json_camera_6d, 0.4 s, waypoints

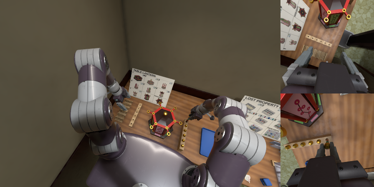R 406 190 901, -16 51 84, 39 -75 53, 20. L -97 65 794, 35 60 72, -19 80 -57, 94. Base. Camera 1816, 0 -58 -81
{"right": {"position": [0.406, 0.190, 0.901], "rotation": [-0.909, -0.410, 0.080, 0.387, -0.754, 0.531], "gripper": 0.020}, "left": {"position": [-0.097, 0.065, 0.794], "rotation": [0.916, -0.063, -0.396, -0.192, 0.798, -0.571], "gripper": 0.094}, "base": [0.000, 0.000, 0.000]}

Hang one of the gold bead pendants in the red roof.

{"right": {"position": [0.400, 0.117, 0.806], "rotation": [-0.909, -0.410, 0.078, 0.385, -0.750, 0.538], "gripper": 0.000}, "left": {"position": [-0.097, 0.065, 0.794], "rotation": [0.916, -0.063, -0.396, -0.191, 0.799, -0.570], "gripper": 0.094}, "base": [0.000, 0.000, 0.000]}
